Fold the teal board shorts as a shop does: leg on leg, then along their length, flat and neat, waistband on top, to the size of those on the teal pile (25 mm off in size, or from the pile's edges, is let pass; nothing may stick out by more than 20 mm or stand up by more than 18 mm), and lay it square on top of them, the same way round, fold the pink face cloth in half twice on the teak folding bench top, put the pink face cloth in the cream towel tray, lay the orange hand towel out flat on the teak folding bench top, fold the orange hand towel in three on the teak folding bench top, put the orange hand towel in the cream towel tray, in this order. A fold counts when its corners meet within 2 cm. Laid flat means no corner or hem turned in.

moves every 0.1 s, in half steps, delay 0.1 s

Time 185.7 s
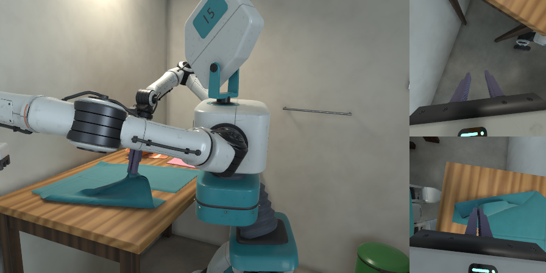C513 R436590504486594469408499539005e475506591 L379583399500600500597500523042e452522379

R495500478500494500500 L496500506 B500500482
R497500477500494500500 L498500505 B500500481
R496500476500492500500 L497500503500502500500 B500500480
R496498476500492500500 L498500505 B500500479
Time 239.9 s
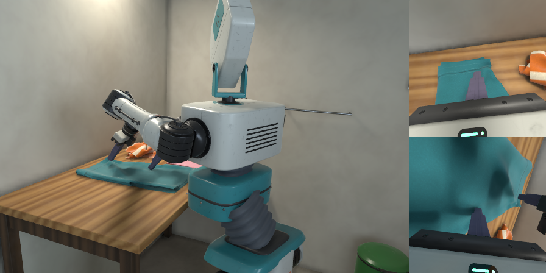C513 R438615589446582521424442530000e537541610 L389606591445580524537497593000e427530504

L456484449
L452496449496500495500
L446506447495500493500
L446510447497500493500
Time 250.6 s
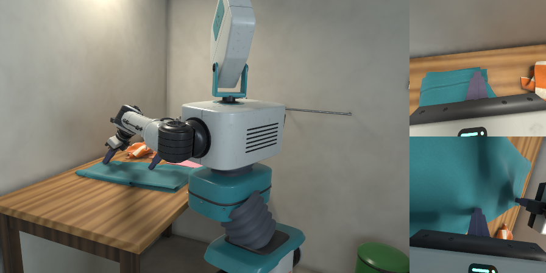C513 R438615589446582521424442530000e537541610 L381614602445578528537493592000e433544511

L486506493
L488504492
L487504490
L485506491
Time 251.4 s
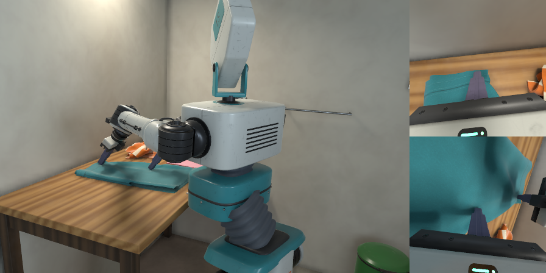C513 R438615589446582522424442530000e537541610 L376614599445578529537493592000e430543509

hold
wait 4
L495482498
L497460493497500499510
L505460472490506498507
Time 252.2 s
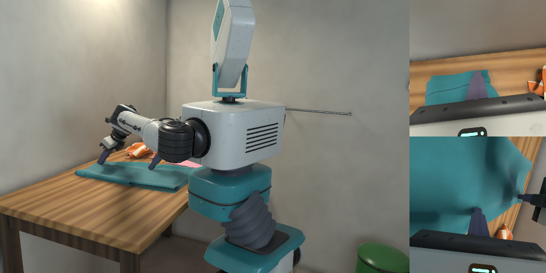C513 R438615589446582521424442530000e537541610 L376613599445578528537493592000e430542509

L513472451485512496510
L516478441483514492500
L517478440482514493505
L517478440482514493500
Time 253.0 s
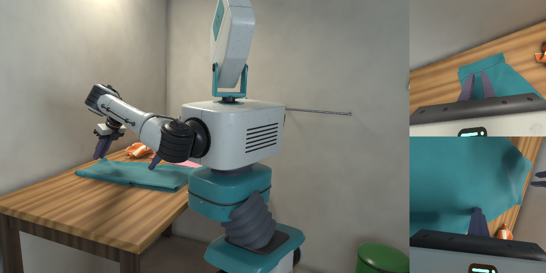C513 R438615589446582521424442530000e537541610 L382600576455587519554510583020e416525490

L504498489
hold
hold
R500502500 L503500497498502501500
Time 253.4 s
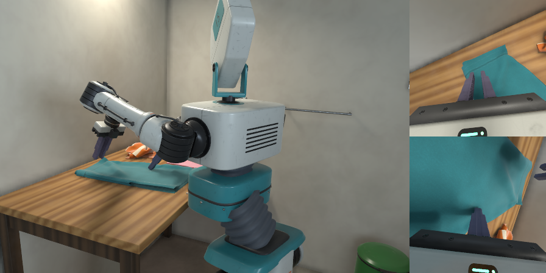C513 R438615589446582521424442530000e537541610 L383598572458589517558512581020e415523487

R502500499499500498510 L508500492497506499503
R502496499498500496506 L513498485495512498500
R502490499498500495508 L519498479492516497506
R504486500498500495500 L523498473491520495500
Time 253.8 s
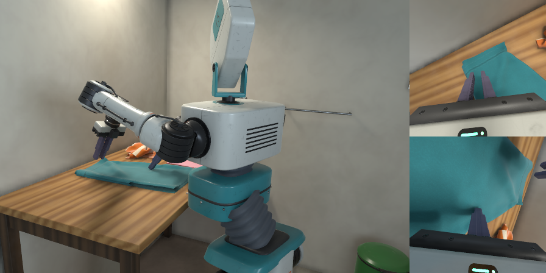C513 R438614589447582521424443531000e537540610 L384598570459590516560513579020e414522485

R505484502497500493500 L530500469488526492503e491486474
R503480503497500493508 L531500467486528493500
R504482500497500493507 L531500467486528493504
R505486502499500492500 L534500468486528493500
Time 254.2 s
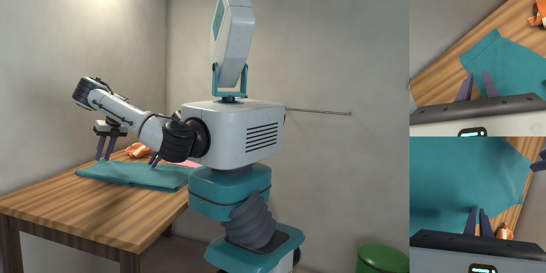C513 R439611589452586519421448532010e537537610 L391598563466593516575517563029e412519479

R505486502499500492503 L533500470486528493503
R505488502497500493500 L534500474486528493500
R504492505497500493504 L534500474486528493504
R504494505497500493500 L536502478486528493500
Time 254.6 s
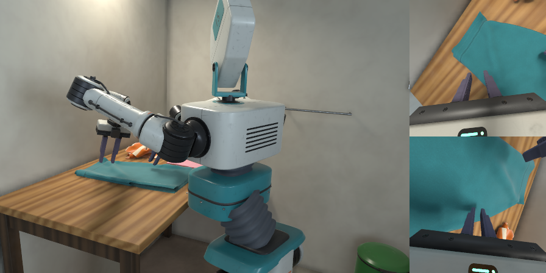C513 R440608590457589517418454533016e536535609 L398598557474596512588518543036e411518475

R504496505497500493508 L535502480486528493504
R505500507495500489500 L537502484488530492500
R508502508494500485508 L537504486490530491504
R508502508495500483500 L540508487492530491500
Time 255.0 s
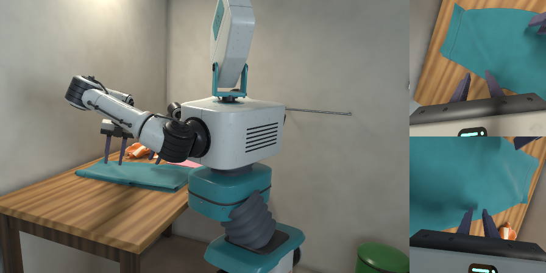C513 R441607591463592514415460534028e535534609 L406598552481598508596517520044e410518473

R508502509495500483509 L541510489494530492504
R510502513493500484500 L540512487494530492500
R510502513492500482508 L539514485492530491505
R507504512494500481500 L536518487492530491500
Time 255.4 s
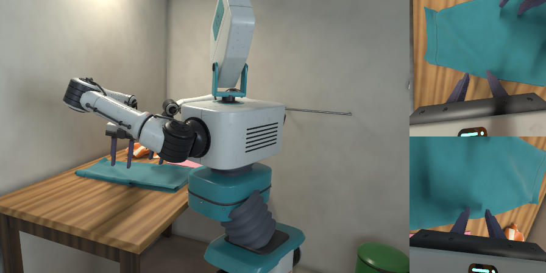C513 R443607593474596510411472536045e532534607 L414600550488599507599512499052e409520472

R507504510495500483507 L532522488494530492503
R506504508493502484500 L526524491494528492500e500508504
R506506504493502484500 L521526493492524492500e501512513
R503516501495500485500 L514530498496518495500e498518510
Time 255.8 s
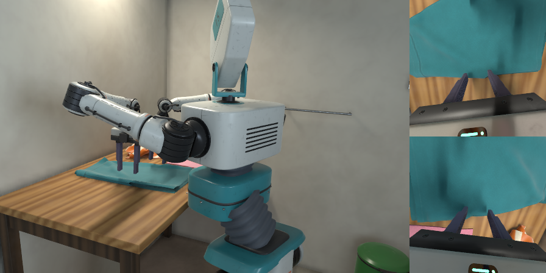C513 R445608595489599504408488537060e526534605 L423605546496600502596504473060e409522473

R501526502496500486500 L511536500498512496500e496520506
R500524500496500491500 L506530499499506498500e498514505
R500516500498500495500 L503520501499504498500
hold
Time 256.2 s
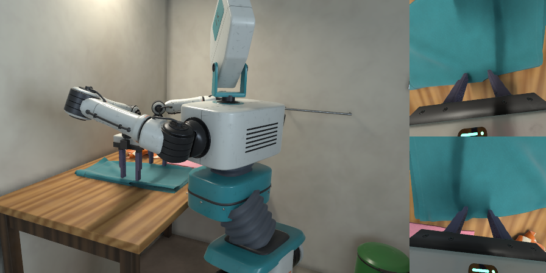C513 R445612596499600500407499538060e520537602 L425611546499600500593501463060e408526475

hold
L500500500
hold
hold
R501502502 L499504498
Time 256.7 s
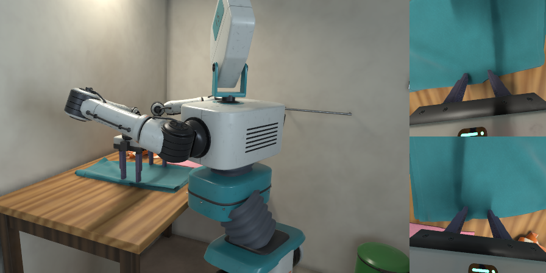C513 R445613596500600500407500538060e519538601 L425613546500600500593500462060e408527475

R502506504 L499506498
R502506504 L499506498
R502506504 L499506498
L499506498
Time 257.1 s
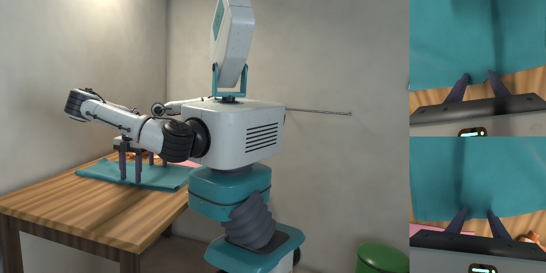C513 R445614596500600500407500537060e520538602 L425614546500600500593500462060e408527475

R501504502 L500506500
R500506500 L500506500
R500506500 L500506500
L500504500
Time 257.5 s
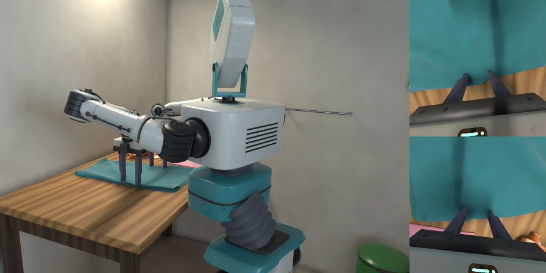C513 R446615597500600500407500538060e520539602 L425615546500600500593500462060e408528475

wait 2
R500502500 L500504500
R500506500 L500506500
R500508500 L500506500
R500508500 L499506498
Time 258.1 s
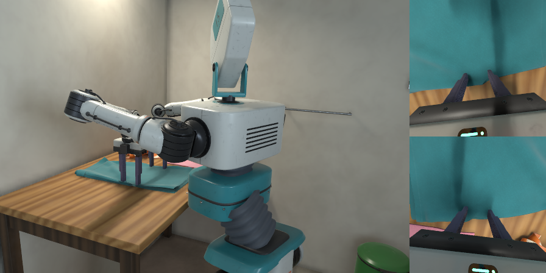C513 R446616597500600500407500538060e520539602 L425615546500600500593500462060e408528475

R500510500 L499508498
R500510500
R500510500 L499510498
R500512500
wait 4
R500512500499500498495 L501510497499498498495
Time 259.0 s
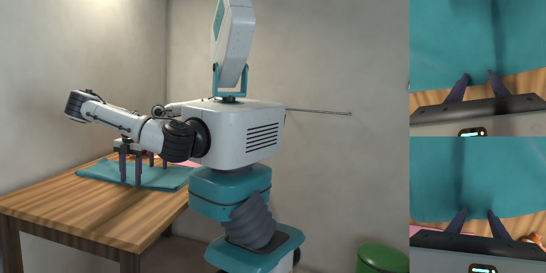C513 R446616597500600500407500538060e520539602 L425616546499600501593501462060e408528475

hold
hold
hold
L499508498
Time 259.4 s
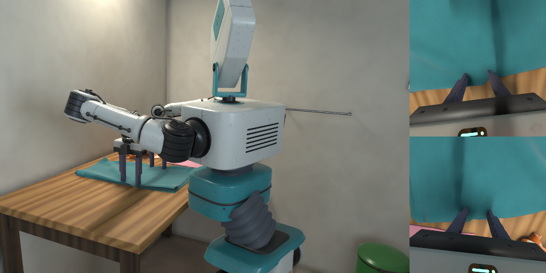C513 R445616597500600500407500538055e519539602 L425616546499600501593501463057e408528475

hold
R500512500500500500495 L501510497499500498495
hold
L499508498
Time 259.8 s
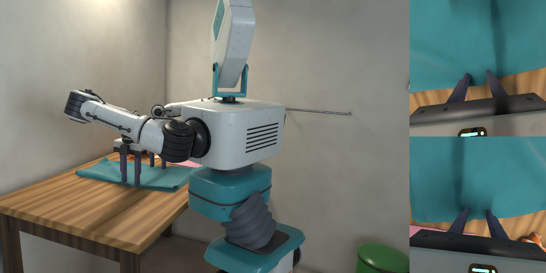C513 R445616597500600500407500538051e519539602 L425616546499600501593501463051e408528475

hold
R501512502499500498496 L501510497497500499496
hold
L499510498
hold
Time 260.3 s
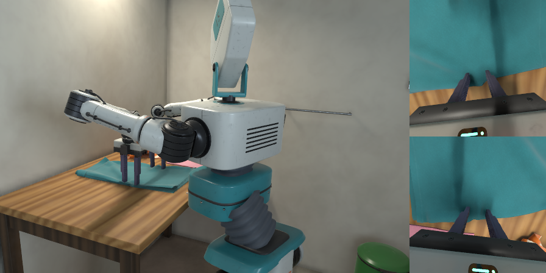C513 R445616597500600500407500538048e519539601 L425616546499600501593501463048e408528475

R502512499500500500495 L499510498499500498496
hold
hold
hold
R501510502499500498495 L499512498497500499495
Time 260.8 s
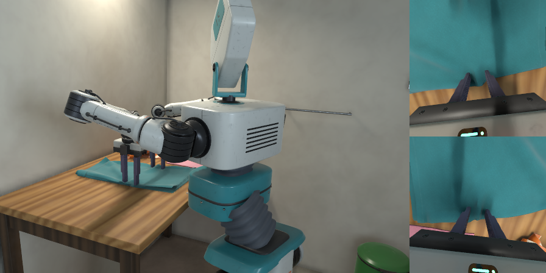C513 R445616597500600500407500538043e520539602 L425616546499600501593501462044e408529475

L499510498
R501512502
hold
R503512501502500499496 L501510497500500500495
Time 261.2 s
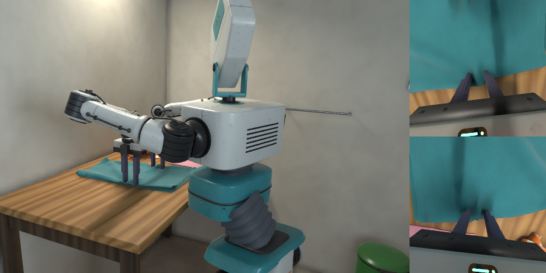C513 R445616597500600499407500538039e519539602 L425616546499600500593501462040e408529476

hold
hold
R501510502
R501512502499500498495 L499510498497498499495
hold
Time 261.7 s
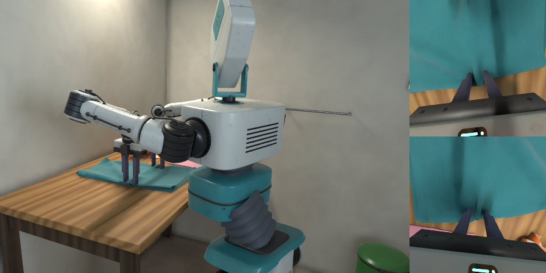C513 R445616597500600500407500538036e519539602 L425616546499600501593501462036e408529475

R501510502 L499512498499500498500
hold
hold
hold
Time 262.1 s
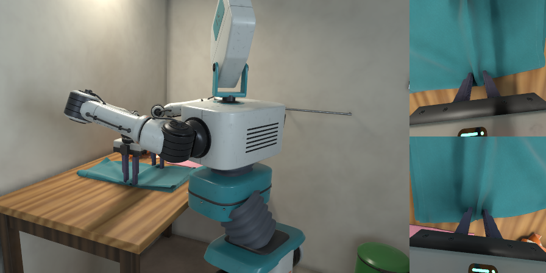C513 R445616597500600500407500538032e519539601 L425616546499600501593501463032e408529475

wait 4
R503512501500500500495 L499510498497500499495
L499512498
hold
R501510502
hold
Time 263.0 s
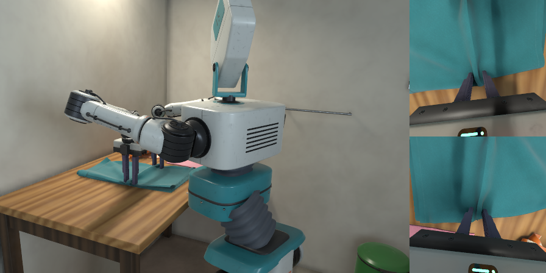C513 R446616597500600500407500538028e520539602 L425616546499600500593501462028e408529476

R500512500
R500512500499500498495 L501510497500500500495
hold
L499512498
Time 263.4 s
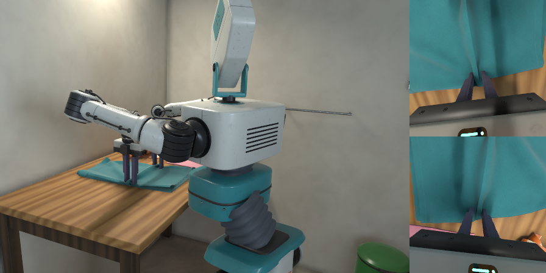C513 R445616597500600500407500538024e519539602 L425616546499600501593501462024e408529475

hold
R501510502500500500495 L499512498497500499495
hold
R501512502
hold
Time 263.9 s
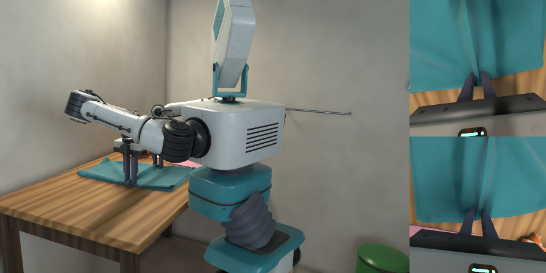C513 R446616596500600500407500538021e520539602 L425616546499600500593501462021e408529476

R501512502500500500494 L499512498499500498494
hold
hold
hold
R499512503501500497493 L501514497500498500494
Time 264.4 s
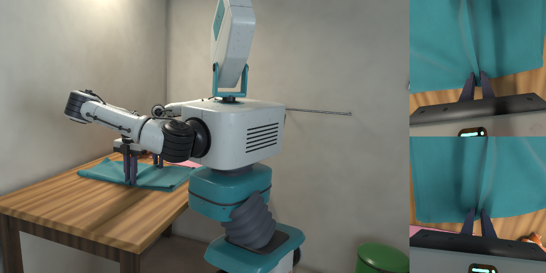C513 R446616596500600500407500538017e520539602 L425616546500600501593501462017e408529475

hold
R501512502500500500500 L500512496497500499500
hold
R501512502500500500492 L501512497497500499493
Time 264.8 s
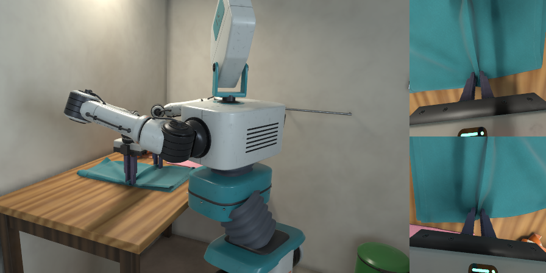C513 R446616596500600500407500538015e519539602 L425616546499600501593501463014e408529475

R501512502500500500492 L501512497499500498493
R501514502500500500494 L500512496499500498494
R501512502499500498494 L500512496497500499494
R501512502499500498494 L501512497497500499494
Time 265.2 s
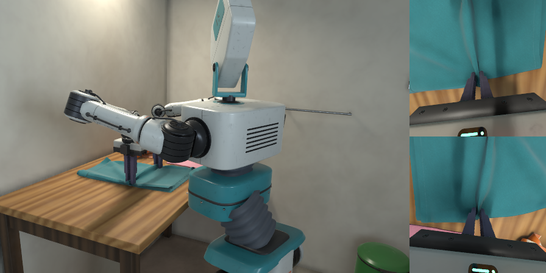C513 R446616596500600500407500537012e520539602 L425616546499600501593501463012e408529475

hold
hold
hold
L500512496
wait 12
R501508502 L500508496
R501502502 L500502496
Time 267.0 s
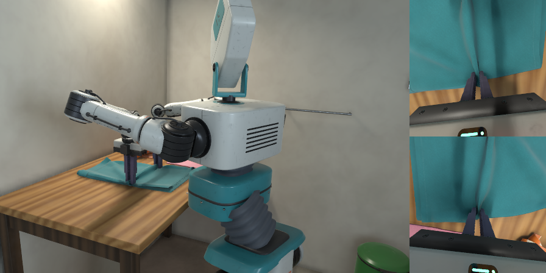C513 R446616596500600499407501537012e519539602 L425616546499600501593501463012e408529475

R501494502503500501500 L501492497
R501484502 L499480498498500501500
R499470503501500502500 L499468498501500502500
R499460503502500504495 L499460498501500502500
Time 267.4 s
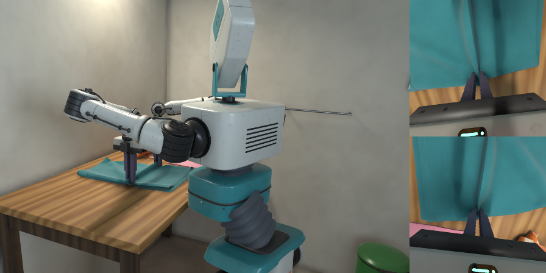C513 R446613596500600500407500537009e520538602 L425613546499600500593501463011e408528475

R501456502502500504495 L499456498499500503500
R501456502502502504495 L500454500
R501456502 L502456499499500503500
R501456502503500501500 L500456500
